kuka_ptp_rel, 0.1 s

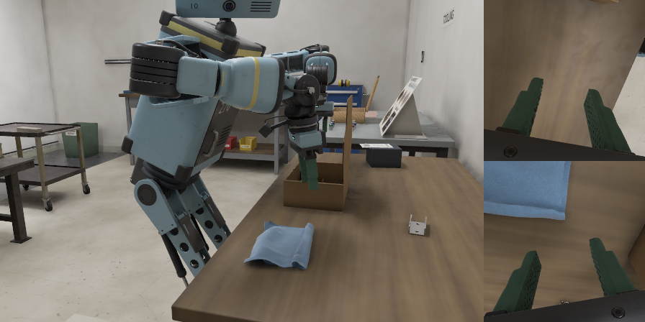R joints 121 75 -106 121 84 -74 22, 425 -356 123, 13 6 -99, -42 91 1, 51. L joints 124 37 -105 126 -88 78 -2, 374 133 143, 0 0 -100, -100 -1 0, 44. Torso joints 435. Base. Camera 550 -1239 378, -30 93 -23, 95 31 -1

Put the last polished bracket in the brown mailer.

R: PTP_REL {A1 0.23, A2 -1.23, A3 -0.40, A4 -3.98, A5 1.82, A6 0.70, A7 -6.74}
L: PTP_REL {A1 -0.05, A2 -0.07, A3 -0.03, A4 -0.02, A5 -0.04, A6 -0.02, A7 0.05}
